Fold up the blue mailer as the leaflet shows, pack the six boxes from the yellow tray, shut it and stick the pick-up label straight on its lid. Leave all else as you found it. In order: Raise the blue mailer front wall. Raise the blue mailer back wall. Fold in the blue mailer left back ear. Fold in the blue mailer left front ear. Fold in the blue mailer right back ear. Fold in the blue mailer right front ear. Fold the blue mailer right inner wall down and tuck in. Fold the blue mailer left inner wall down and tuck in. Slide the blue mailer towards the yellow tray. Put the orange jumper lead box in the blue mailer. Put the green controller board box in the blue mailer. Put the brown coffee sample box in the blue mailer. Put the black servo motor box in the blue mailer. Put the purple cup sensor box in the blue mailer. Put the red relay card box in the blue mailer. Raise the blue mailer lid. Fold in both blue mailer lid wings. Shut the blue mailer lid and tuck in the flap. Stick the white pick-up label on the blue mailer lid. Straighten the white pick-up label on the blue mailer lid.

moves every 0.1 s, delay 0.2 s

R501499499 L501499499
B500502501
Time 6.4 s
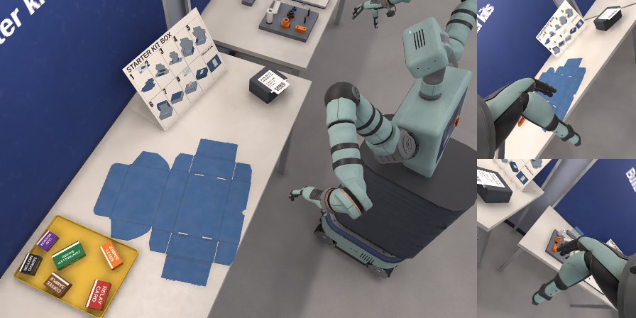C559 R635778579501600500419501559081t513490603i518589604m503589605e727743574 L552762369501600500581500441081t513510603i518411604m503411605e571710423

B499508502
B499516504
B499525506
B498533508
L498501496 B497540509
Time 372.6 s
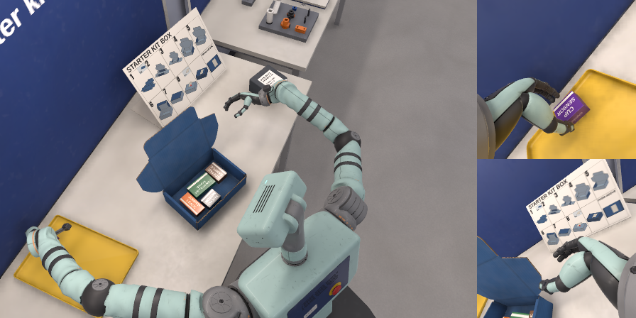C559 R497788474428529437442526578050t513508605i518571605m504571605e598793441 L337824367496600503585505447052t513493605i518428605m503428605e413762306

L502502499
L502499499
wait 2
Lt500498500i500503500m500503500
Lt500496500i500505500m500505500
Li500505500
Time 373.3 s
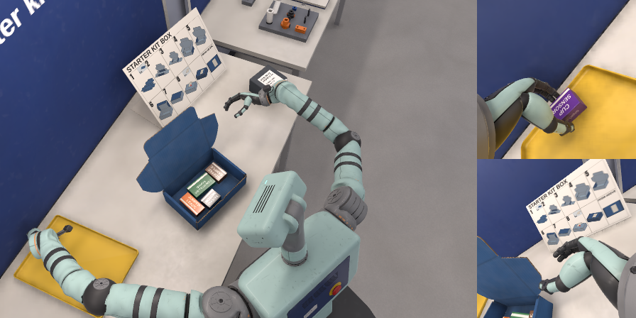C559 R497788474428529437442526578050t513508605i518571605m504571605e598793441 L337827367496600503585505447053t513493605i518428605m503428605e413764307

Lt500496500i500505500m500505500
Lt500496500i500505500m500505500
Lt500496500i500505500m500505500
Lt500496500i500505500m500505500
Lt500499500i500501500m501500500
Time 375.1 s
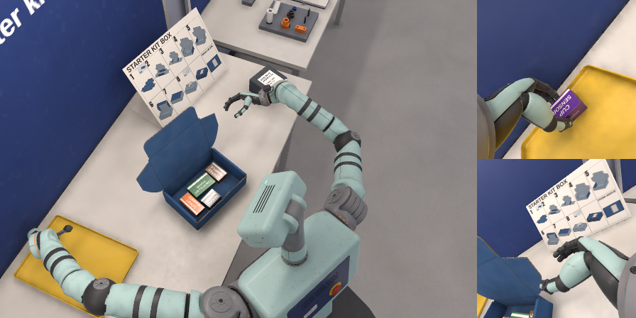C559 R497788474428529437442526578050t513508605i518571605m504571605e598793441 L337827367496600503585505447037t513487605i517437605m503437605e413764307

L511472500500501500500
L521471502
L533477504500502500500
L542483505500503499500e504475481
L545486505500503499500
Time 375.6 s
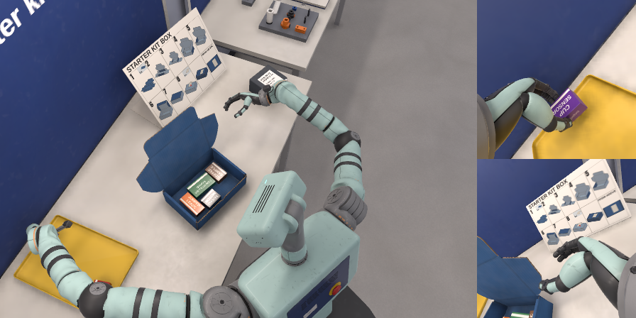C559 R497788474428529437442526577050t513508605i518571605m504571605e598793441 L341817368496600503584505446037t513487605i517437605m503437605e413756302

L546487505
L547487505500502499500
L547487505500503499500
L546487505499503499500
L546486505499503499500
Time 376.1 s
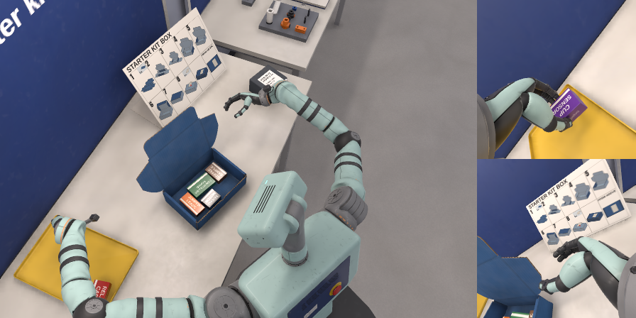C559 R497788474428529437442526577050t513508605i518571605m504571605e598793441 L365809371496600504582506443037t513487605i517437605m503437605e416745290

L547488505500503499500
L548491505500503499500
L547494505e503491504
L547498506500502499500
L548500506
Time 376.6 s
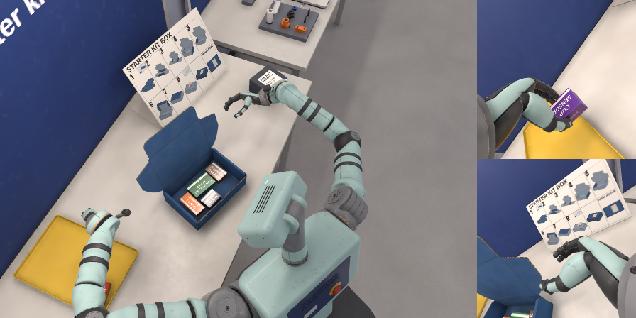C559 R497788474428529437442526577050t513508605i518571605m504571605e598793441 L390803374496600504578506438037t513487605i517437605m503437605e418741285

L548500506499502499500
L547499506499502499500
L546499505500502499500
L546499505500502500500t500486498
L546499506500502500500e505487529
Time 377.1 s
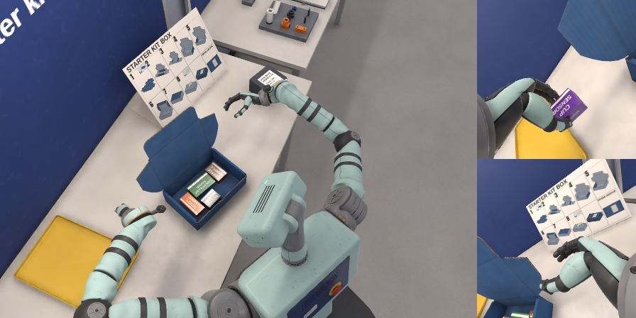C559 R497788474428529437442526578050t513508605i518571605m504571605e598793441 L414803377496600504577505436037t513487605i517437605m503437605e419737290

L544499511500502499500
L541498518
L539497522
L538498524500501500500
L538499526
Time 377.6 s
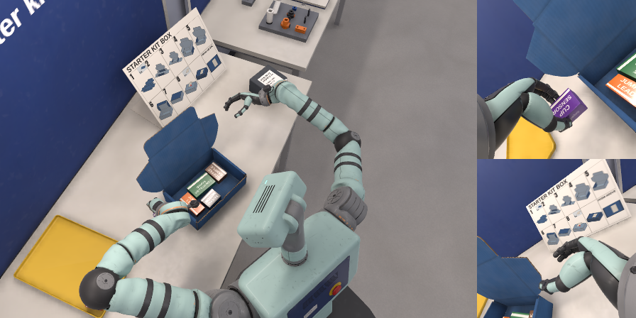C559 R497788474428529437442526578050t513508605i518571605m504571605e598794441 L441803383496600504574505433037t512487605i517438605m503437605e422731307

L538499527500501499500
L538500527500501499500
L537500527
L537500527501501500500
L537500526501502500500
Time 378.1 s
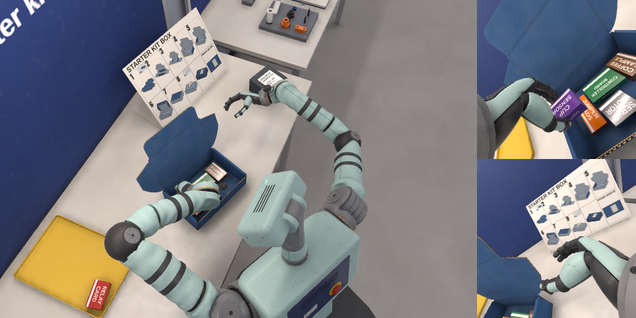C559 R497788474428529437442526578050t513508605i518571605m504571605e598794441 L462804398497600503574504433037t512487605i517438605m503437605e435726332

L535504526
L532509525
L524521518
L515533510
L506537503
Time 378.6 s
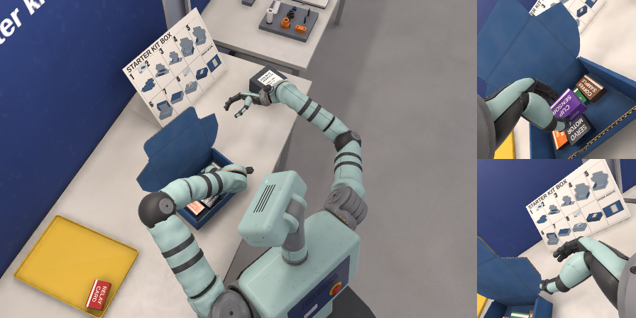C559 R497788474428529437442526578050t513508605i518571605m504571605e598794441 L482806413496600503573505431037t512487605i517438605m503437605e452727351

L501535499
L500526498
L500515498
L500507499
L500502499
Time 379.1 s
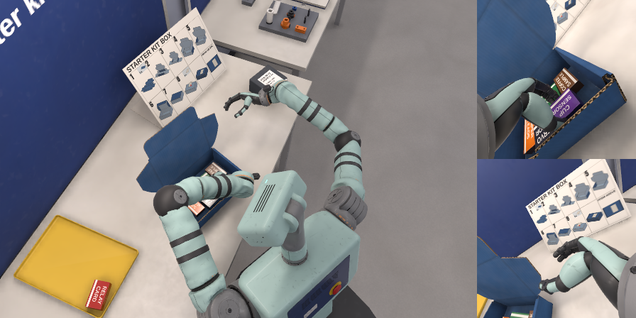C559 R497788474428529437442526578050t513508605i518571605m504571605e598793441 L487825416497600503573505431037t512487605i517438605m503437605e456739361

hold
hold
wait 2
L499498498
L498499498
hold
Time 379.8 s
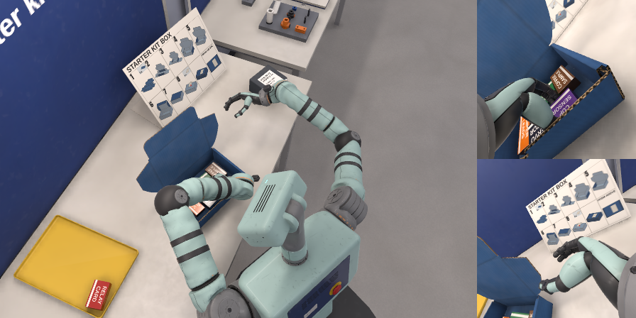C559 R497788474428529437442526578050t513508605i518571605m504571605e598794441 L487827416497600503572505431037t512487605i517438605m503437605e456741362

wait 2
Lt500493499i500504499m500502499
Lt501500500i500501500m500501500
Lt500501500i500499500m500499500
Lt500501500i500498500m500498500
Lt500502500i500498500m500497500
Lt500502500i500497500m500497500
Lt500503500
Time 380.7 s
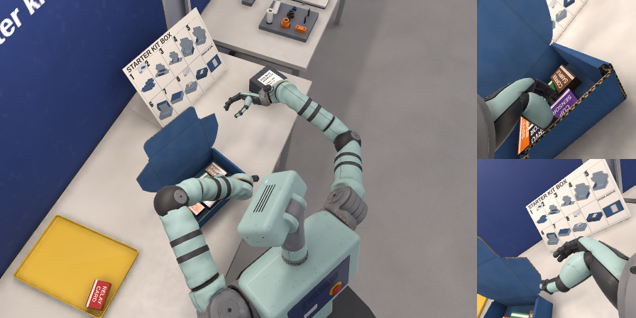C559 R497788474428529437442526577050t513508605i518571605m504571605e598794441 L486827416497600504572505431040t512489605i517436605m503436605e456741361

Lt500501500
L499493498m500499500
L499483498m500499500
L500472498i500499500m500499500
L501462498t500499500m500499500
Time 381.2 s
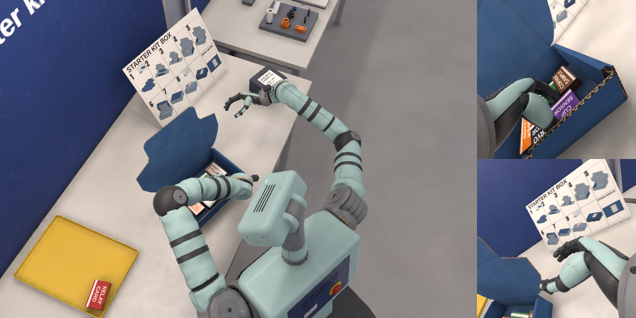C559 R497788474428529437442526577050t513508605i518571605m504571605e598794441 L486825416497600504572505431045t512491605i517433605m503433605e456740361

L497460494
L486463488
L475473481500499500500
L466486474500497500500
L461494470499496500500
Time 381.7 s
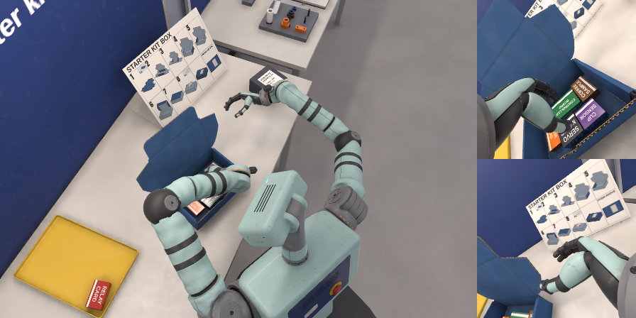C559 R497788474428529437442526577050t513508605i518571605m504571605e598794441 L482806412497600504572505431045t512490605i517433605m503432605e453728352

L460497469499496500500
L470498476500497500500
L486499488
L497500497499499500500
hold
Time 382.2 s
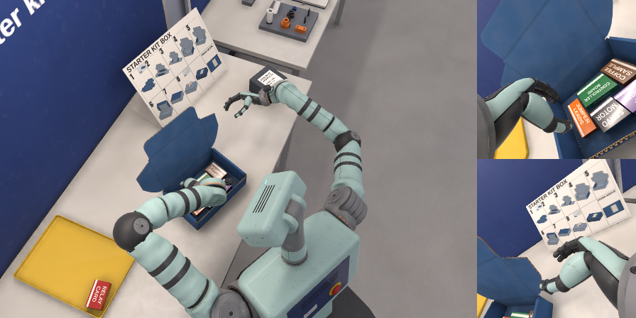C559 R497788474428529437442526578050t513508605i518571605m504571605e598794441 L464804399497600504576505435045t512490605i517433605m503432605e438725336

L500499499
L490499491500499500500t500505500i500494500m500494500
L474499479500497500500t500510500i500489500m500489500
L463500471500496500500
L460499468500496500500
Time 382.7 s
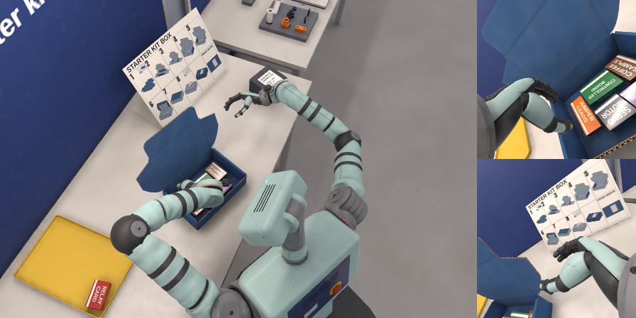C559 R497788474428529437442526577050t513508605i518571605m504571605e598794441 L460804397497600503577504437050t512492605i517430605m503430605e436725333

L461498469500495500500
L461498469499495500500
L463498467499495500500
L466499465500493500500
L468499464500492500500
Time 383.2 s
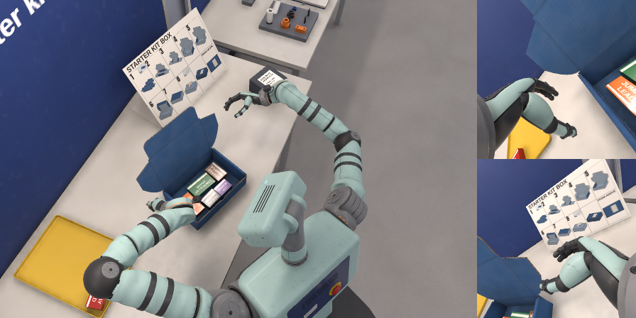C559 R497788474428529437442526578050t513508605i518571605m504571605e598794441 L438804380498600503582504444066t512500605i518422605m503421605e424729310

L469498463499492500500e498510458
L470498463499492500500
L470499462499491500500
L470501462499491500500
L470500463499492501500
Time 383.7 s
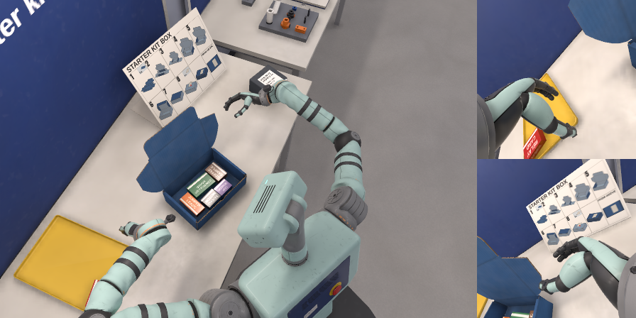C559 R497788474428529437442526578050t513508605i518571605m504571605e598793441 L420804360498600502590503456066t512500605i518422605m503421605e421736283

L471501463499492501500
L471503463500492500500
L471508464500493500500
L472515465499494500500
L474519468499495500500
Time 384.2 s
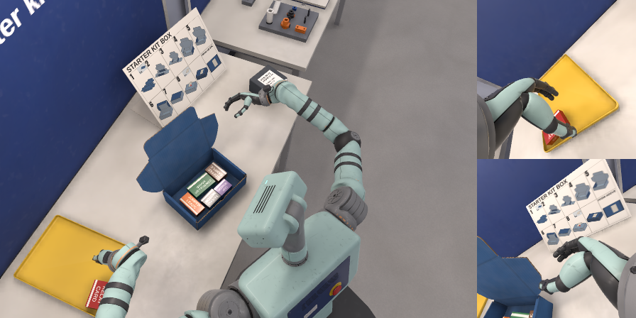C559 R497788474428529437442526577050t513508605i518571605m504571605e598793441 L405806342498600502595502469066t512500605i518422605m503421605e426747260

L478518472500496500500
L483514477500497501500
L488510483500497501500
L493505490
hold
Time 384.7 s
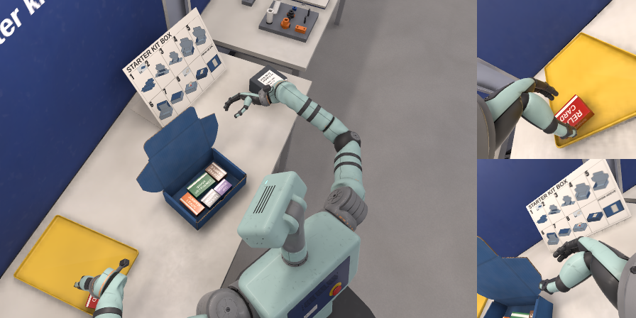C559 R497788474428529437442526578050t513508605i518571605m504571605e598793441 L390816325498600501598502478066t512500605i518422605m503421605e432752249

L501499499
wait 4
L501498500
L502498501
hold
hold
